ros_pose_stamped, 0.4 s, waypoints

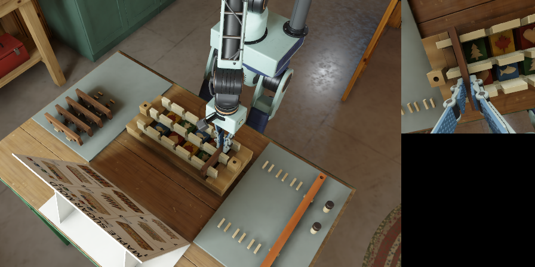R 421 185 89, 0 2 -100, 0 -100 -2, 11. Base. Camera 935 483 999, -46 -34 -82, -61 79 1
pose: {position: {x: 0.4209, y: 0.1851, z: 0.0888}, orientation: {x: -1.000, y: -0.001, z: 0.002, w: 0.009}}
gripper: {position: 0.0109}
base: {forward: 0.0000, left: 0.0000, turn_left: 0.000}

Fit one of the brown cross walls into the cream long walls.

pose: {position: {x: 0.4207, y: 0.1850, z: 0.0795}, orientation: {x: -1.000, y: -0.002, z: 0.001, w: 0.009}}
gripper: {position: 0.0066}
base: {forward: 0.0001, left: 0.0000, turn_left: 0.000}
